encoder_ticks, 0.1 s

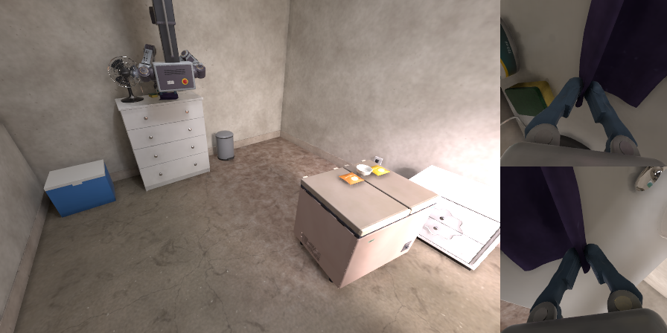R joints 119 -9 54 94 57 -4 -66, 419 -15 1006, 39 -9 -91, 89 -20 40, 3. L joints 137 -18 2 109 -10 -2 -83, 449 123 1004, 39 -9 -92, -89 20 -40, 3. Torso joints 562. Base. Camera -1966 176 1457, 79 -34 -51, -40 -92 0
3404,1944,2658,3118,2702,1998,1294,3,3608,1842,2073,3286,1934,2021,1099,3,562,0,0,2048

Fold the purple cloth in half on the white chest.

3404,1943,2658,3119,2703,1998,1295,6,3608,1848,2077,3287,1940,2021,1096,6,562,0,0,2048
